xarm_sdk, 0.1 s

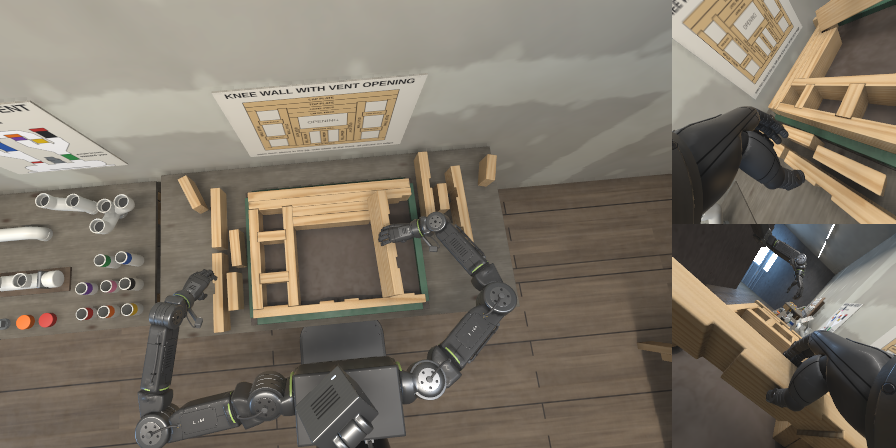R 486 -195 172, -8 37 -93, -4 93 37, 32, tips 12 15 104, 18 60 105, 3 60 106, -10 60 103, -23 59 92. L 384 421 249, 0 -1 -100, -88 48 0, 48, tips 13 -9 104, 18 -70 105, 3 -69 105, -10 -70 102, -23 -72 92. Base. Camera 307 3 1460, 20 -1 -98, -9 -100 0
right.set_servo_cartesian([486.2, -194.7, 172.2, 158.3, -3.6, -176.2])
right.set_gripper_position(337)
right.move_thumb(11.7, 15.1, 104.5)
right.move_index(17.8, 59.6, 105.3)
right.move_middle(3.2, 59.8, 105.8)
right.move_ring(-10.3, 59.6, 102.5)
right.move_little(-23.4, 59.0, 91.8)
left.set_servo_cartesian([383.7, 420.8, 249.3, -180.0, -0.4, -118.7])
left.set_gripper_position(506)
left.move_thumb(12.7, -9.1, 104.2)
left.move_index(17.9, -70.0, 105.5)
left.move_middle(3.2, -69.3, 105.1)
left.move_ring(-10.3, -69.9, 102.3)
left.move_little(-22.6, -71.5, 91.9)
base.move(0.0, 0.0, 0.0)

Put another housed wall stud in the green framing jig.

right.set_servo_cartesian([486.2, -197.1, 169.6, 157.8, -3.6, -177.7])
right.set_gripper_position(176)
right.move_thumb(14.4, 54.1, 88.4)
right.move_index(17.2, 41.4, 99.3)
right.move_middle(3.9, 48.9, 102.1)
right.move_ring(-10.5, 54.5, 101.1)
right.move_little(-22.6, 55.8, 91.3)
left.set_servo_cartesian([383.4, 420.9, 249.3, -179.9, -0.4, -118.7])
left.set_gripper_position(510)
left.move_thumb(12.7, -9.2, 104.2)
left.move_index(17.4, -70.1, 105.4)
left.move_middle(3.2, -69.8, 105.1)
left.move_ring(-10.2, -70.6, 102.2)
base.move(-0.1, -0.1, 0.0)
